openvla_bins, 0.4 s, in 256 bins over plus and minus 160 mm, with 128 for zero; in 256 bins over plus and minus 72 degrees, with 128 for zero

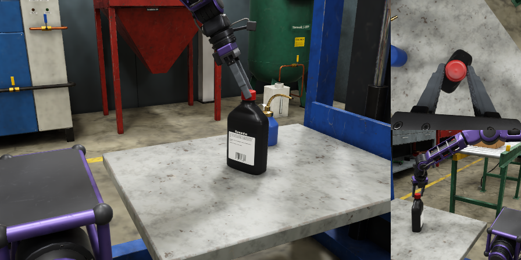R 142 -102 991, 45 88 16, -26 30 -92, 38. Camera 432, -1 -95 -31

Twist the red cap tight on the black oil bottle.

130 120 127 129 129 127 170
